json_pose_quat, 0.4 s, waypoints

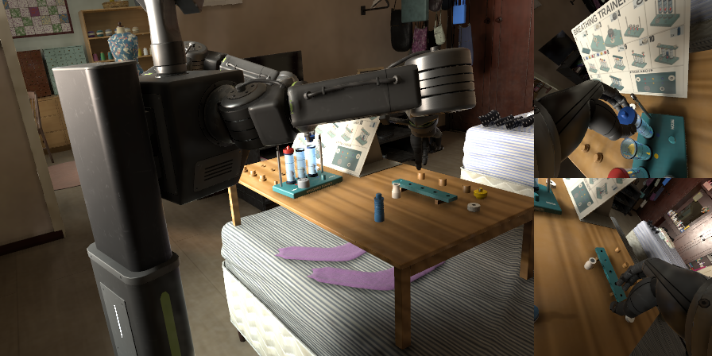R 540 -276 353, 0 0 -100, 94 34 0, 28, tips 12 19 105, 20 60 105, 5 60 106, -8 34 55, -18 33 50. L 582 123 371, 9 -15 -99, -86 -52 0, 26, tips 13 -18 104, 20 -57 105, 6 -57 105, -8 -36 47, -18 -35 43. Base. Camera -429 -802 698, 63 71 -31, 72 -68 -10
{"right": {"position": [0.540, -0.276, 0.353], "rotation": [0.000, -0.575, -0.818, 0.000], "gripper": 0.028, "thumb": [0.012, 0.019, 0.105], "index": [0.020, 0.060, 0.105], "middle": [0.005, 0.060, 0.106], "ring": [-0.008, 0.034, 0.055], "little": [-0.018, 0.033, 0.050]}, "left": {"position": [0.582, 0.123, 0.371], "rotation": [0.042, 0.868, -0.489, 0.074], "gripper": 0.026, "thumb": [0.013, -0.018, 0.104], "index": [0.020, -0.057, 0.105], "middle": [0.006, -0.057, 0.105], "ring": [-0.008, -0.036, 0.047], "little": [-0.018, -0.035, 0.043]}, "base": [0.000, 0.000, 0.000]}

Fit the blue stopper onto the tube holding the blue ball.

{"right": {"thumb": [0.013, 0.019, 0.105], "little": [-0.018, 0.033, 0.049]}, "left": {"position": [0.582, 0.122, 0.366], "rotation": [0.042, 0.867, -0.490, 0.076], "gripper": 0.012, "thumb": [0.014, -0.032, 0.101], "index": [0.019, -0.050, 0.104], "middle": [0.005, -0.051, 0.103], "little": [-0.018, -0.034, 0.044]}}
